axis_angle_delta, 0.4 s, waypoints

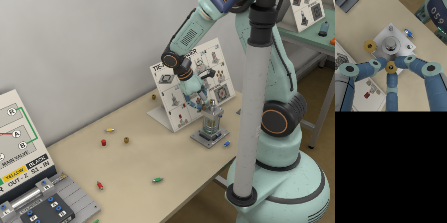R 318 13 164, -29 -38 -88, -42 88 -24, 16, tips 0 -16 147, 15 6 146, -12 9 145. Base. Camera -421 741 916, 64 -47 -61, -60 -80 0

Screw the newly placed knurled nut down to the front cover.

position: 0.0 0.0 -0.1; rotation: -0.29 -0.38 -0.88 51.4; gripper: 0.0; thumb: 0.0 0.6 -0.3; index: -0.8 0.1 -0.2; middle: 0.2 -0.6 -0.1
